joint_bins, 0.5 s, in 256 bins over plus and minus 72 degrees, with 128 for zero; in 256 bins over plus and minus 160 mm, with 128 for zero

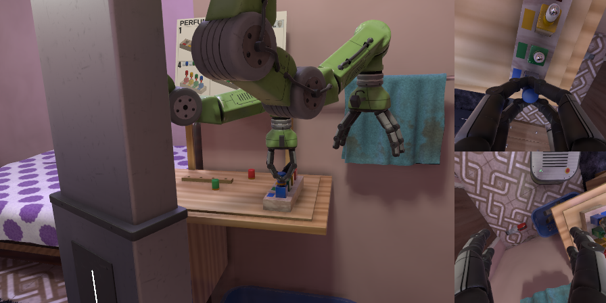R joints 6 -25 74 65 120 147 24, 459 -236 238, 2 0 -100, -1 100 0, 126, tips 18 -74 147, 18 74 147, -18 74 147, -18 -74 147. L joints -24 -4 40 62 138 122 -73, 469 27 109, 0 0 -100, 57 -82 0, 0, tips 19 1 145, 18 -6 146, -18 -2 146, -18 5 147. Torso joints 829. Base. Camera -461 -593 472, 72 65 -24, 66 -75 -4

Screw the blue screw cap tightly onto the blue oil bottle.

128 128 128 128 128 128 128 255 128 128 128 128 128 128 128 128 128 128 128 128 128 123 139 119 130 123 29 0 128 127 128 128 128 128 128 128 128 128 127 128 128 128 128 128
